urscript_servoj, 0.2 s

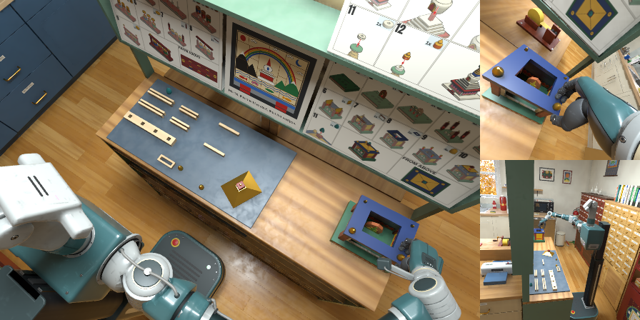R joints 67 89 -63 63 107 -61 -32, 468 -651 154, 0 0 -100, 100 3 0, 34, tips 15 22 125, 24 71 125, 6 71 125, -10 40 62, -22 40 56. Torso joints 693. Base. Camera 183 -367 1027, 30 26 -92, 57 -82 -5
servoj([1.1765, 1.5541, -1.1028, 1.0960, 1.8623, -1.0685, -0.5671])
rq_move(166)
set_thumb([0.015, 0.022, 0.125])
set_index([0.024, 0.071, 0.125])
set_middle([0.006, 0.071, 0.125])
set_ring([-0.010, 0.040, 0.062])
set_little([-0.022, 0.040, 0.056])
set_torso([0.693])
set_base([0.000, 0.000, 0.0000])

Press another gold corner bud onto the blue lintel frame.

servoj([1.1794, 1.5530, -1.1000, 1.0944, 1.8589, -1.0732, -0.5661])
rq_move(164)
set_middle([0.006, 0.071, 0.126])
set_ring([-0.010, 0.041, 0.064])
set_little([-0.022, 0.040, 0.058])
set_base([0.000, 0.000, -0.0003])
